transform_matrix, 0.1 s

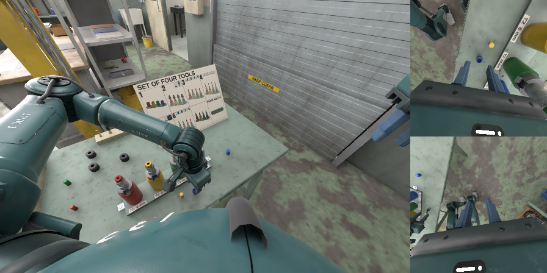R 394 -323 1104, 0 -1 -100, -12 -99 1, 31. L 318 98 862, 0 0 -100, 61 79 0, 38. Base. Head 12 46. Camera 108 17 1323, 68 14 -72, 21 -98 0
right matrix: 0.993 -0.119 -0.003 0.394 -0.119 -0.993 -0.005 -0.323 -0.003 0.006 -1.000 1.104; gripper: 0.031
left matrix: -0.789 0.615 0.001 0.318 0.615 0.789 0.000 0.098 -0.001 0.000 -1.000 0.862; gripper: 0.038
base: 0.000 0.000 0.000
head: 0.208 0.801

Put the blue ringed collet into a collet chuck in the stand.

right matrix: 0.993 -0.119 -0.003 0.393 -0.119 -0.993 -0.005 -0.323 -0.002 0.005 -1.000 1.104
left matrix: -0.732 0.681 0.001 0.317 0.681 0.732 -0.001 0.098 -0.001 0.000 -1.000 0.850
head: 0.206 0.800
